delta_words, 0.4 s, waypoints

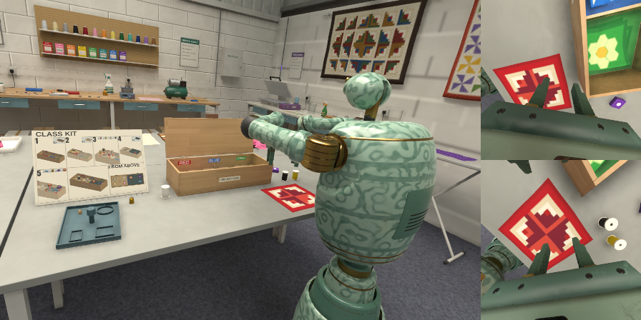R 327 408 1295, -11 99 -1, -10 0 100, 44. L 195 409 1289, 3 100 0, -9 0 100, 43. Base. Camera 1368, 3 31 95, 99 -10 0

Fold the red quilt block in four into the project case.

R right 43 down 14 near 57 tipnear 1 cw 27 tipright 4 L right 40 down 11 near 4 cw 27 B500500500
